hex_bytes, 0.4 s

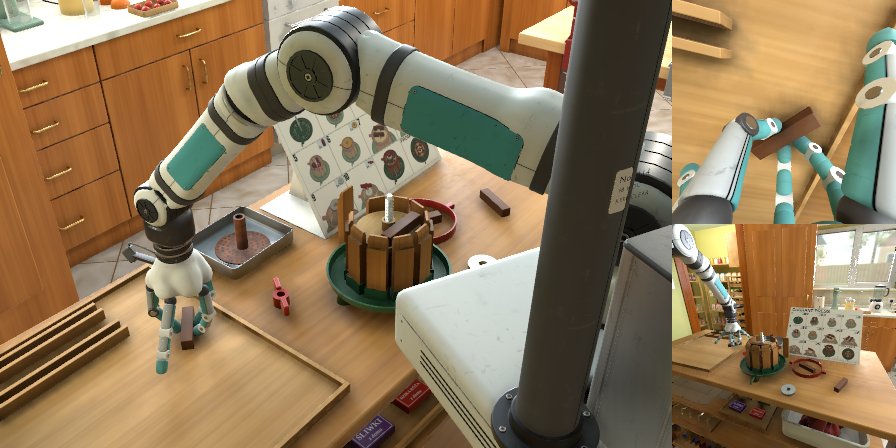R -275 820 922, 0 100 0, 99 0 15, 21, tips 0 -18 147, 113 -36 129, 10 15 147, -11 15 148, -113 -37 129. Base. Camera 847, -2 56 83, 100 3 0

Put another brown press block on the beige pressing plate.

8038047E7800800800FA68008827BA7978228577DD7C27C984679E7C085A81B84B800800800
